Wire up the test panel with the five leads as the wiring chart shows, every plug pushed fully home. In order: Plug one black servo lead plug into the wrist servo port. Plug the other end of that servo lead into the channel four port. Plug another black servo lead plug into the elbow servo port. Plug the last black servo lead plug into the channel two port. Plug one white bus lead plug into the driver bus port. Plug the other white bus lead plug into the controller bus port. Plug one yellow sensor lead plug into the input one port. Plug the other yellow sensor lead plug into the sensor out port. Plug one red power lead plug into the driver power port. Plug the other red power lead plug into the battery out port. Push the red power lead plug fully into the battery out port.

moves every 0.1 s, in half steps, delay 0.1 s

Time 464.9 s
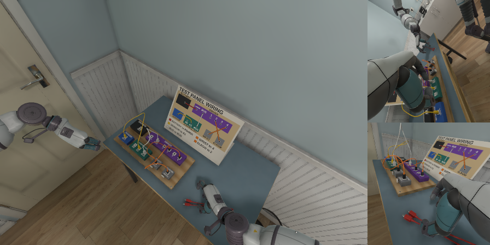C552 R525716300462591517498481598041t522516647i522601648m509554593e628612211 L400676351526592531413509548010t524463633i526420635m509446593e299607263

L467452532481474515500
L483442535481474513500
L494436534479474512500e511496531
L501436532478474510500
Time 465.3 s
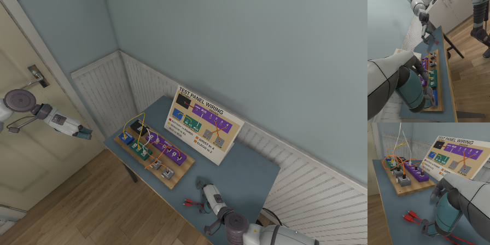C552 R525716300462591516498481598041t522516647i522601648m509554593e628612211 L391666357511597521404505528010t524463633i526420635m509446593e300605265

L506436529479474508500
L506440527481476509500
L507448523483480507500
L507460519488486505500
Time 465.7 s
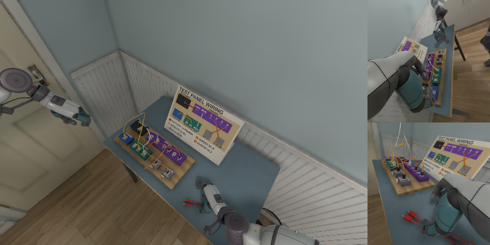C552 R525716301462591517498481598041t522516647i522601648m509554593e628612211 L391652362502600506400501509010t524463633i526420635m509446593e303605274

L508470515493492502500
L506484508
hold
hold
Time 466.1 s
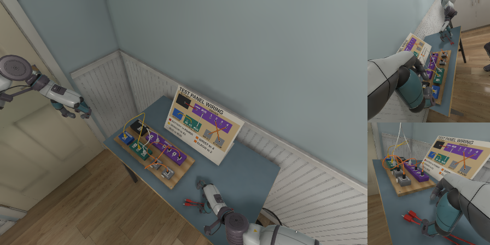C552 R526716301462591516498481598041t522516647i522601648m509554593e628612211 L393645365500600500400500502010t524463633i526420635m509446593e306606279

R493508508
R484516518
R481520519 L499500502
R484522518
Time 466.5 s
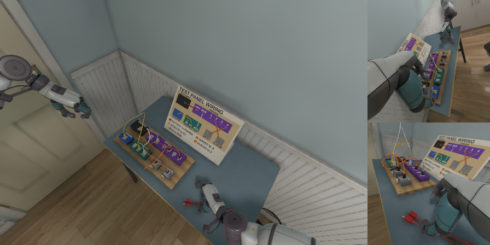C552 R524718302462591516498481598041t522516647i522601648m509554593e628614214 L393645365499600500400499502010t524463633i526420635m509446593e306606279

R490524512
R495524503
R500514500
R500504500
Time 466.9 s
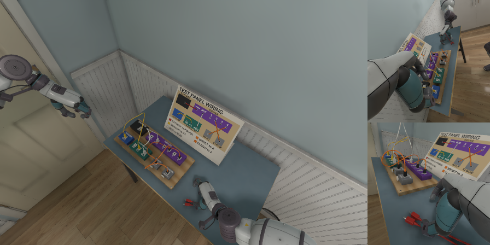C552 R522723305462591516498481598041t522516647i522601648m509554593e626619218 L393645366499600500400499502010t524463633i526420635m509446593e306606279

hold
hold
hold
hold
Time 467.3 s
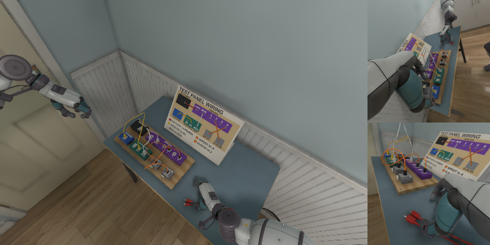C552 R522724305462591516498482598041t522516647i522601648m509554593e626619218 L393645365500600500400500502010t524463633i526420635m509446593e306606279

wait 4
R499500504
R499500510
R500500519
R502500526
R503502530
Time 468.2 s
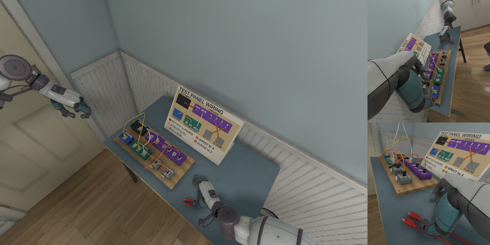C552 R522724308462591516498481598041t522516647i522601648m509554593e625619219 L393645365499600500400499502010t524463633i526420635m509446593e306606279

R501500530
R502500528t499500500
R500500527
R502500521
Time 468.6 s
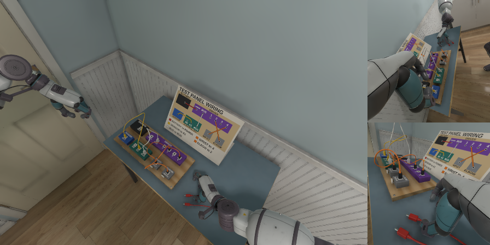C552 R522724314462591516498482598042t522515647i522601648m509554593e624620223 L393645365499600500400499502010t524463633i526420635m509446593e306606279

R502500513
R500500506
hold
hold
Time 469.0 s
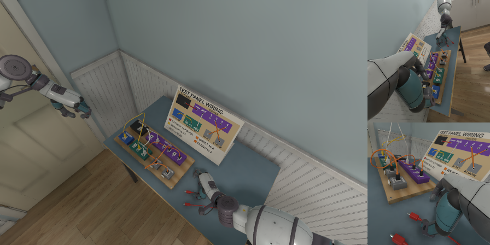C552 R522724316462591516498481598042t522516647i522601648m509554593e624620225 L393645365499600500400499502010t524463633i526420635m509446593e306606279

hold
hold
hold
R499488496t501504494i501496494
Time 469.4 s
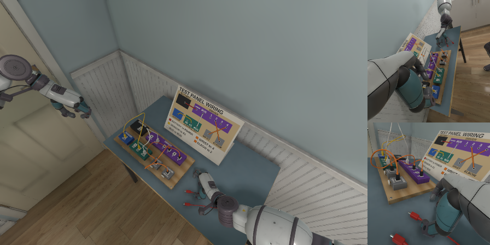C552 R522724316462591516498481598042t521516647i522601648m509554593e624620225 L393645365500600500400500502010t524463633i526420635m509446593e306606279

R498476493499500502500t502507489i502493489
R499476491496498505500t503510488i503491489
R499482491495498509500t502510492i502491493
R499486491495498511500t501510496i502490497
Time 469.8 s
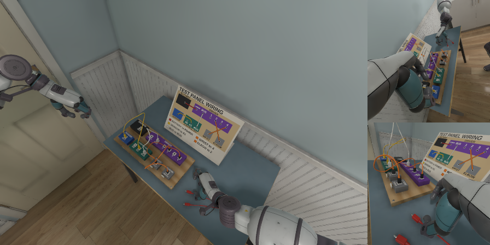C552 R522719315459590515498483599028t524524635i524592637m509554593e625618223 L393645365500600500400500502010t524463633i526420635m509446593e306606279

R497492489492498512500t500507499i501491499
R496496486492498512500t500505500i501495500
R496500484493498510500t500504500i500495500
R496504484493498510500t500506500i500496500
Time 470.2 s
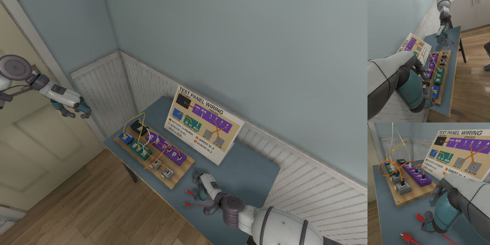C552 R520718312451587509498488599015t524533633i526582635m509554593e626616221 L393645365500600500400500502010t524463633i526420635m509446593e306606279

R496506486492496512500t500500499i500495499m500500499
R496508486492496512500t500497500i500499500m500500501
R496508486492498512500t500499500
R495512488492498512500t500503500m500500501
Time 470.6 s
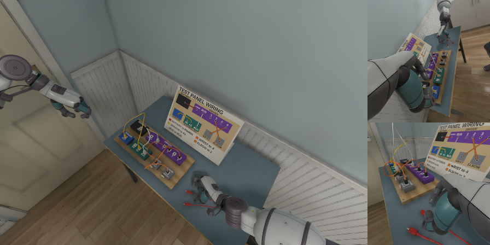C552 R519719308444583503496493600012t524534633i526578635m509554593e626616220 L393645365500600500400500502010t524463633i526420635m509446593e306606279

R497514491495498511500
R498516493496500507500t500506498i501493498m500500498
R498518493t500501500i500499500m500500499
Rt500502499i500498499
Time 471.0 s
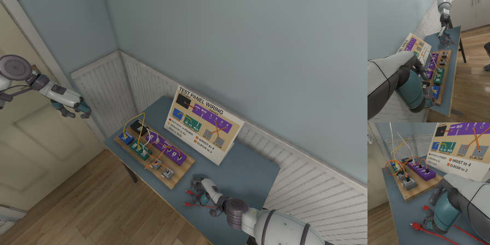C552 R518722306439579500496497600005t524539632i527575634m509554592e626618218 L393645365500600500400500502010t524463633i526420635m509446593e306606279

R500504500t500499501i500503501m500500501
Ri500502501
hold
hold
R500502500500504500500
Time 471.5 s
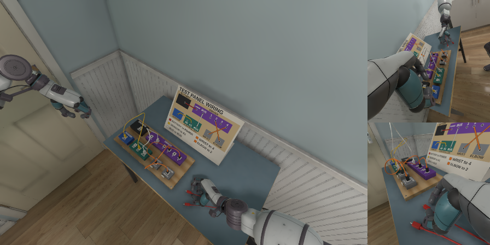C552 R518723306439579500496497600007t524539633i527578635m509554593e626619218 L393645365500600500400500502010t524463633i526420635m509446593e306606279

R499502502501508498500e498504499
R497502501501510498500
R497500503501510498500 L500500500
R496504501499510496500
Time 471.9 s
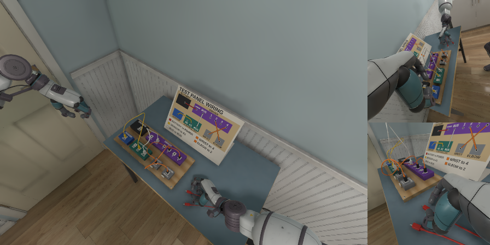C552 R518723306439580503502497600007t524539633i527578635m509554593e625620218 L393645365500600500400500502010t524463633i526420635m509446593e306606279

R496502501501510496500
R498502499501510498500
R498502499499512497500
R497502503499512497500
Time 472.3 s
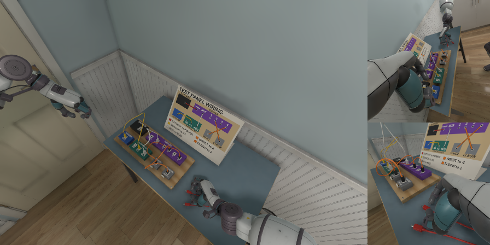C552 R518724307442581508510497599007t524539633i527578635m509554593e625622217 L393645365500600500400500502010t524463633i526420635m509446593e306606279

R497504501501510498500
R497502501501510496500
R497502501501510496500
R495502503499510497500
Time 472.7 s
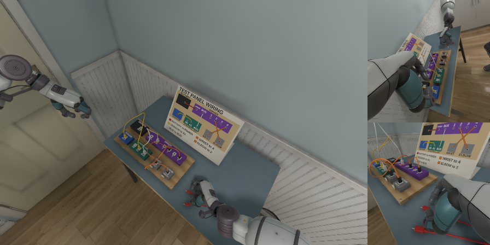C552 R517724308444582513518497598007t524539633i527578635m509554593e624624217 L393645365500600500400500502010t524463633i526420635m509446593e306606279

R496502501499510497500
R497502501501510498500
R497504501501512498500
R497504501499512497500
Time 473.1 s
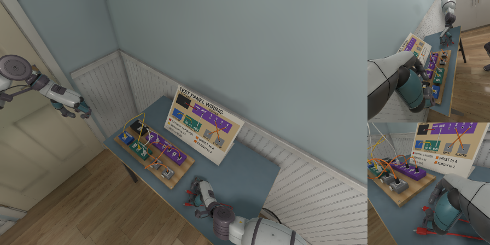C552 R517725308447583517525497597007t524539633i527578635m509554593e623627217 L393645365500600500400500502010t524463633i526420635m509446593e306606279

R497502501499510496500
R497502501499510496500
R497504501499510497500
R497504501499510497500
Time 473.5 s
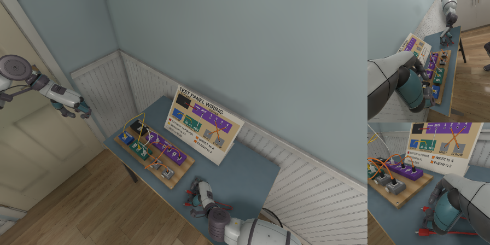C552 R516725309450584520533497594007t524539633i527578635m509554593e622629218 L393645365500600500400500502010t524463633i526420635m509446593e306606279

R497504501501510498500
R497504501501510498500
R498504499499512497500e494510513
R498502499499512497500
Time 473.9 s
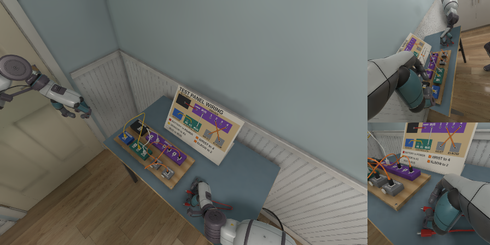C552 R516726309453585523540497592007t524539633i527578635m509554593e621632219 L393645365500600500400500502010t524463633i526420635m509446593e306606279

R497504501499510496500
R497504501499510496500
R498506499499510497500
R498510499
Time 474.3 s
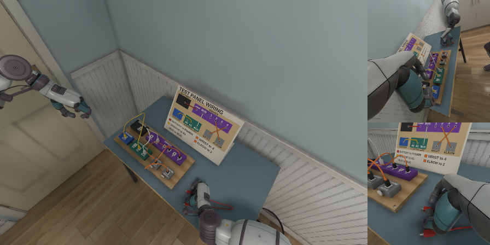C552 R516727309457586527547496588007t524539633i527578635m509554593e619635221 L393645365500600500400500502010t524463633i526420635m509446593e306606279

R497514501500504500500
R499512502
hold
R500500500501500498500
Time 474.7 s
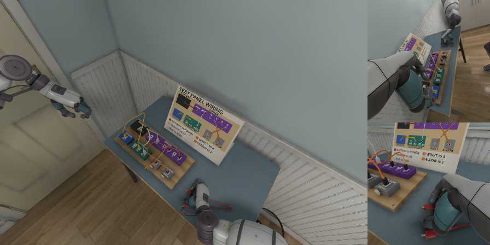C552 R515729309458586527550497587007t525539633i527578635m509554593e618637222 L393645365499600500400499502010t524463633i526420635m509446593e306606279

hold
hold
R500506500
R500508500t500502500i500498500
R502508501t499505501i500495500
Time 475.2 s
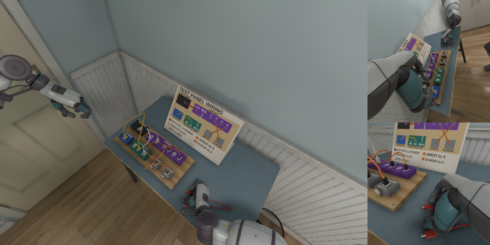C552 R515729309458587527550497587007t525539633i527578635m509554593e617638222 L393645365500600500400500502010t524463633i526420635m509446593e306606279

Rt499504501
Ri501495500
Rt499503500i501495500
Ri501495500
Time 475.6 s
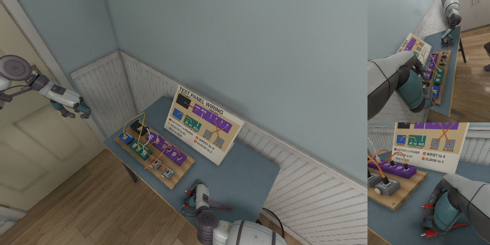C552 R515729309458587527550497587002t525541633i527573636m509554593e618638222 L393645365500600500400500502010t524463633i526420635m509446593e306606279

Rt499500500i500499499
Rt499503498i500497497m500500497
Rt500507497i501494496m500499496
Rt499509497i501493496
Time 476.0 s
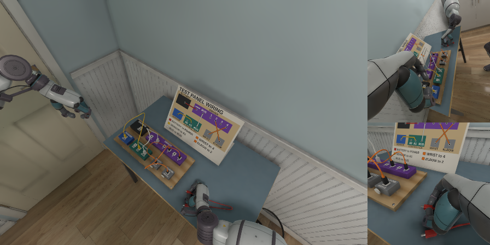C552 R515730309458587527550497587001t526541633i527570635m509554592e618638222 L393645365500600500400500502010t524463633i526420635m509446593e306606279

Ri501493497m500500496
Rm500500496
Rm500500496
Rm500500496
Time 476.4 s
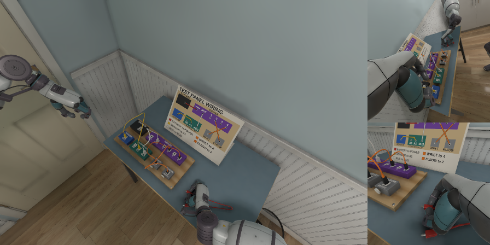C552 R515730309458587527550497587000t526542632i527569635m509554587e617638222 L393645365500600500400500502010t524463633i526420635m509446593e306606279

Rm500500496
Rm500500496
R501506503501500503500t500506499i501495498m500500496
R501508503503500505500i501496498m500501497
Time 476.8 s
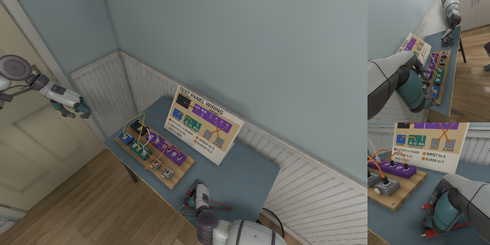C552 R515730309458587527550497587000t525542632i527569635m509554582e617638222 L393645365500600500400500502010t524463633i526420635m509446593e306606279

R501508503507500511500t500504500i501496499
R501508503512500516500t499504500i500497499m500502499
R501510504512500521500t499503500
R501510504512498523500e501506477
